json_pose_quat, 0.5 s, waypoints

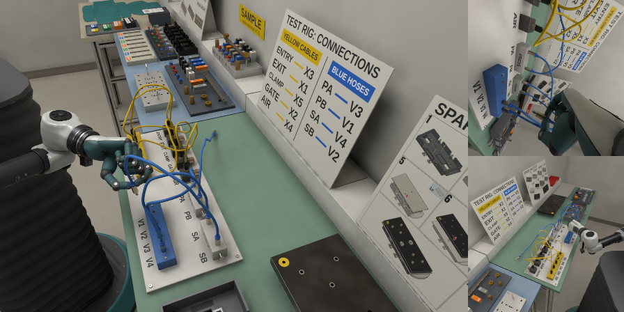R 159 -493 1005, -33 -90 -29, 93 -36 6, 0, tips 18 36 106, 19 56 108, 7 45 62, -10 42 56, -22 41 51. Base. Camera -41 -965 1480, 56 53 -64, 69 -72 0
{"arm": {"position": [0.159, -0.493, 1.005], "rotation": [0.359, 0.670, 0.439, -0.478], "gripper": 0.000, "thumb": [0.018, 0.036, 0.106], "index": [0.019, 0.056, 0.108], "middle": [0.007, 0.045, 0.062], "ring": [-0.010, 0.042, 0.056], "little": [-0.022, 0.041, 0.051]}, "base": [0.000, 0.000, 0.000]}

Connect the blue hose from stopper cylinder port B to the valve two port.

{"arm": {"position": [0.178, -0.519, 0.938], "rotation": [0.383, 0.606, 0.520, -0.465], "thumb": [0.021, 0.057, 0.092], "index": [0.024, 0.036, 0.093], "ring": [-0.010, 0.043, 0.056], "little": [-0.021, 0.040, 0.052]}}
